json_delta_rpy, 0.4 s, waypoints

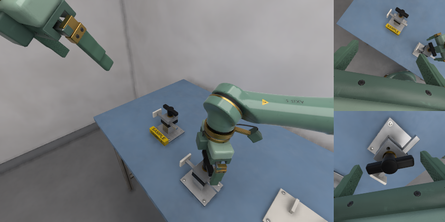R 424 -77 979, 0 1 -100, -98 -18 0, 110. L 417 206 1280, 55 -18 -81, -35 -94 -3, 110. Base. Camera 155 11 1375, 77 10 -63, 13 -99 0

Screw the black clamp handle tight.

{"right": {"position": {"x": -10.6, "y": -5.2, "z": 46.5}, "rotation": {"roll": 0.0, "pitch": 0.5, "yaw": -0.2}}, "left": {"position": {"x": 0.2, "y": -0.1, "z": 0.5}}, "base": {"forward": 0.2, "left": -0.1, "turn_left": 0.0}}
